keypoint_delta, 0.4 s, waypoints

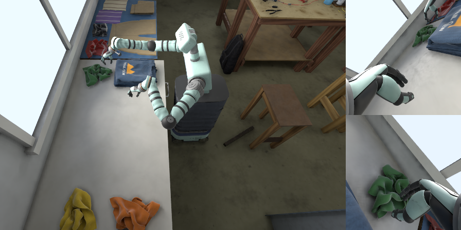R -484 1040 1150, -10 99 -3, -94 -10 -34, 34, tips 13 16 104, 18 62 106, 4 62 105. L -215 1002 785, -14 99 0, 99 14 -4, 24, tips 13 -21 104, 17 -58 105, 4 -58 105. Base. Camera 1932, 5 85 53, 100 -6 0

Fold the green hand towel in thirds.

R505533506501500507505499478t500499500i499503500m500503500 L500500500495500500504501500t500500500 B500500500
